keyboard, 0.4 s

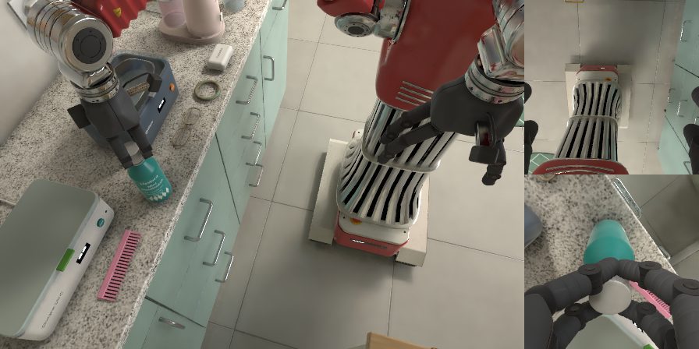R -257 499 339, -5 100 -7, 60 -2 -80, 0, tips 21 0 142, 18 10 144, -18 9 145, -18 -12 145. L 243 431 271, 0 100 0, -96 0 27, 126, tips 18 74 147, 18 -74 147, -18 -74 147, -18 74 147. Camera 661, -3 87 50, 100 4 0

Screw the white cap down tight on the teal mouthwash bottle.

R> e3
